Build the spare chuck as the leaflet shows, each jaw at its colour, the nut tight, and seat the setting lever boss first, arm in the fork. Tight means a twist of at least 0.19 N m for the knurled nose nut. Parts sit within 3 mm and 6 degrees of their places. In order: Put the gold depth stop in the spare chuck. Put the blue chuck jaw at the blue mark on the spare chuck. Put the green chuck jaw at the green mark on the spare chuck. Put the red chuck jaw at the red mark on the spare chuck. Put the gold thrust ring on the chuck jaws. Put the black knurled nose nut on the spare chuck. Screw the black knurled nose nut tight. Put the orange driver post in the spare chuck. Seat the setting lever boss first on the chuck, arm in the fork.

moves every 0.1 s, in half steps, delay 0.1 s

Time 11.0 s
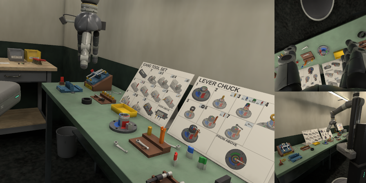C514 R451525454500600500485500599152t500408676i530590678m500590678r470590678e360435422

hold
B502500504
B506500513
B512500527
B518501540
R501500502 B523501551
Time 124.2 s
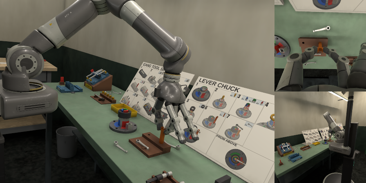C514 R532575431500600500554500416015t500480676i530625657m500518679r470625657e457463478

Rt500508496i500493506m500485493r500493506
R500498500t500509496i500492506r500492506
R500494500t500510496i500492506m500485494r500492506
R500486500i500492506r500492506
R500474500i500492505r500492505
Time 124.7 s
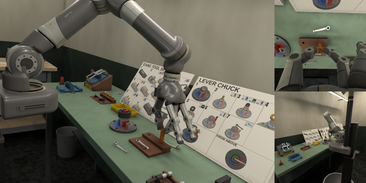C514 R532575431500600500554500416013t500480675i530615665m500516678r470615665e457463478

R500466500i500492505r500492505
R498468501i500492505r500492505e490492504
R498478501i500492505r500492505
R500488500i500492505r500492505
Ri500492504r500493504
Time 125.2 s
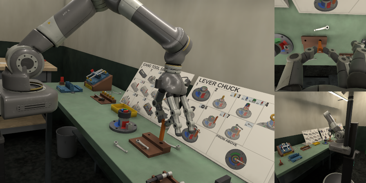C514 R532568431500600500554500416013t500480675i530603672m500516678r470603672e454461479

hold
hold
Ri500497501
hold
hold
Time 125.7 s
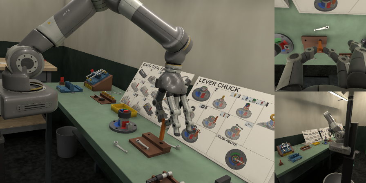C514 R532567431500600500554500416013t500480675i530595676m500516678r470598676e454460478

R499490503500502500500
R498480504500506500500
R489470512500522500500
R479464523500540500500
R468464539500556500500
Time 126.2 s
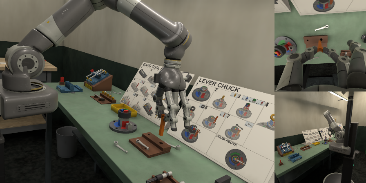C514 R531563433500600500544500410013t500480675i530594676m500516678r470598676e452459480

R455468549498568501500
R446474557499574503500e447500566
R440482563499576503500
R435492566499578503500
R433500563498578504500
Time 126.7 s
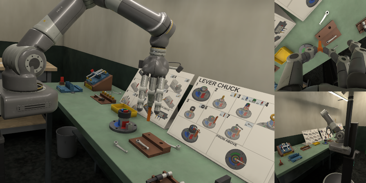C514 R517555448500600499477499403013t500480675i530594676m500516678r470598676e437457495

R440508554498576504500
R446518546499574503500
R456528535500562504500
R467534523500544504500
R481532512501524502500
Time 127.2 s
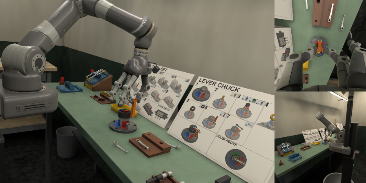C514 R502560461498600499422498437013t500480675i530594676m500516678r470598676e425467514

R493522504
R498512501
hold
hold
hold
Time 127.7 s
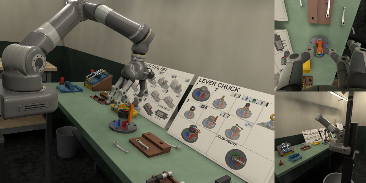C514 R500564462497600500418498443013t500480675i530594676m500516678r470598676e425471518

hold
R498506501
R499514503499500503500
R499522503
R501526502
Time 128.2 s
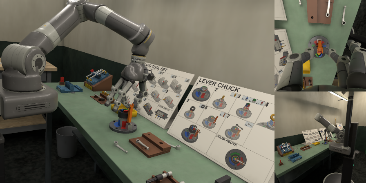C514 R500566462496600499418496442013t500480675i530594676m500516678r470598676e425472519

R500526500
R499524498
R500518500
R500512500
R500506500
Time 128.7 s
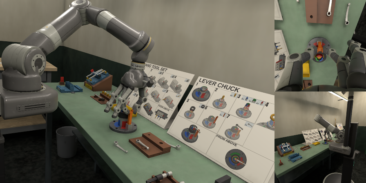C514 R500573462496600499418496442013t500480675i530594676m500516678r470598676e428475520

R500502500
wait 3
R500498500t500505499m500493498
Rt500499500m500499500
R500496500t500498500m500501500
R500494500t500497500m500502500
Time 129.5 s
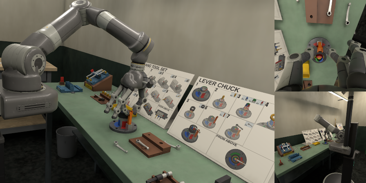C514 R500573462496600499418496442015t500479676i530594676m500517678r470598676e428475520

R500492500t500497499m500504499
R500488500t500494500i500509496m500507500r500508496
R500476500t500495500i500519490r500516491
R500468500i500520489m500505500r500516490
R500472500i500516489r500512492
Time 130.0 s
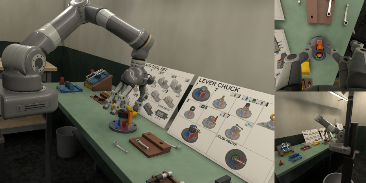C514 R500569462496600499418497442027t500473676i530607671m500524678r470608670e427474519

R500482500i500512491r500506495
R500490500i500510492r500507495
hold
Ri500503497r500505496
Rr500505496
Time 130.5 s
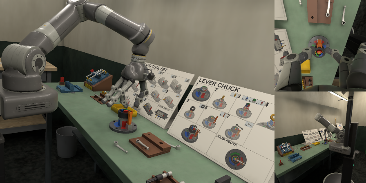C514 R500565462496600499418497442030t500472676i530624658m500526678r470616665e425471518

Ri500501499r500505496
Ri500504497r500505496
Rr500505495
Ri500502498r500504496
Rr500504496
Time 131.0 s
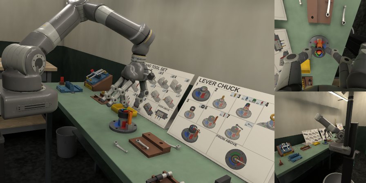C514 R500565462496600499418496442030t500472676i530625657m500526678r470621660e425471518

Rt500491504m500509503
Rt500471507m500530506
Rt500448504m500551503
Rt500444498m500553498
Rt500460495m500539494
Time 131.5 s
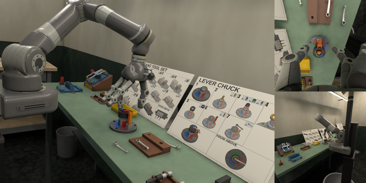C514 R500565462496600499418496442098t500440683i530625657m500562684r470621661e425471518

Rt500479494
Rt500488495r500505496
Rt500493497
Rt500500498m500496500r500503497
R500492500t500511499m500488500r500501499
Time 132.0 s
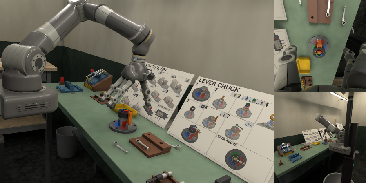C514 R500565462496600499418496442152t500407676i530625657m500590678r470624657e425471518

R500478500
R502458499t500511499m500490499
R502442496t500508499m500490499
R504428491502500499500t500508500m500489500
R507424484501500497500t500507500m500488500
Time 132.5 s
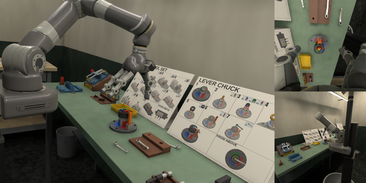C514 R501555462496600499418497442126t500423676i530625657m500573678r470625657e422468516

R510440470501500497500t500507500m500487500
R515464460502500496500t500507500m500488500
R522494444504500495500t500507500m500488500
R525522435504500495500t500508500m500488500
R527550429501498494500t500509500m500488497
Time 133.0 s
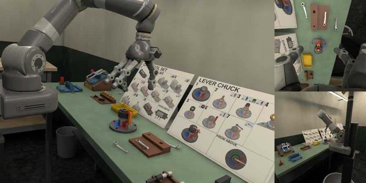C514 R505545451501600502418501442099t500432676i530625657m500555678r470625657e424461508

R527572429501498494500t500510500m500488492
R523588434501500494500t500510500m500487486
R519596443501500494500t500510500m500488485
R513600457t500509500m500489490e565540490
R509598469500502496500t500510496m500490495e559546496
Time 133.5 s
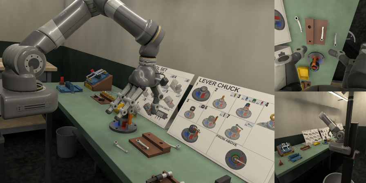C514 R511567434503600505419506441066t500445676i530625657m500534663r470625657e443465500

R507586481t500512490m500491499
R504568491t500512486m500488499
R500546496t500512485m500495500
R498528501t500511490m500495500
R498512501t500508494m500497500
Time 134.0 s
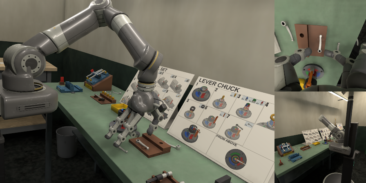C514 R513585430505600504419506442035t500463661i530625657m500521660r470625657e456475498

R500504500t500506499
Rt500505500
Rt500506501
Rt500506500
Rt500506500
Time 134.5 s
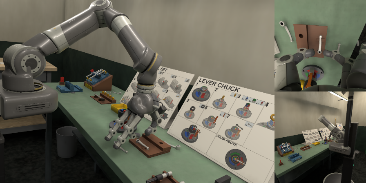C514 R513586430505600504419507442023t500473658i530625657m500519660r470625657e456475499

Rt500505500
Rt500500499m500499500
R500502500t500502500m500500501
R500506500t500502499i500499501m500497499r500499501
R502514499501502497500t500505498i500494505m500493496r500495504
